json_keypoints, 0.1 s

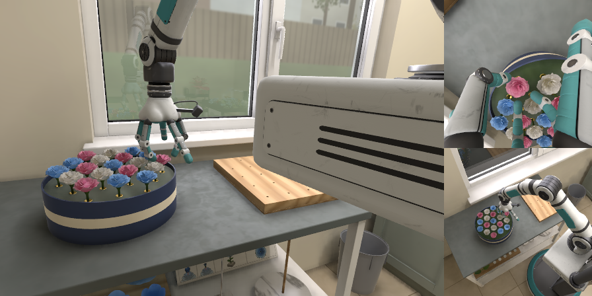R 622 91 138, 0 0 -100, 19 98 0, 50, tips 0 -33 146, 112 -37 130, 19 26 146, -20 27 146, -113 -36 129. Base. Camera 8 370 347, 76 -59 -28, -61 -79 3
{"arm": {"points": [622.2, 92.0, 258.1, 615.4, 57.3, 138.3, 628.9, 125.7, 138.0], "thumb": [0.0, -32.9, 146.4], "index": [112.2, -36.8, 129.7], "middle": [19.3, 26.3, 146.0], "ring": [-19.6, 26.5, 146.4], "little": [-112.8, -36.4, 129.2]}, "base": [0.0, 0.0, 0.000]}

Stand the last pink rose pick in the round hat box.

{"arm": {"points": [622.0, 92.0, 272.1, 615.3, 57.4, 152.2, 628.8, 125.6, 151.9], "thumb": [0.0, -33.0, 146.4], "index": [112.5, -37.0, 129.4], "middle": [19.3, 26.5, 146.0], "ring": [-18.9, 26.1, 146.3], "little": [-112.7, -36.2, 129.3]}}
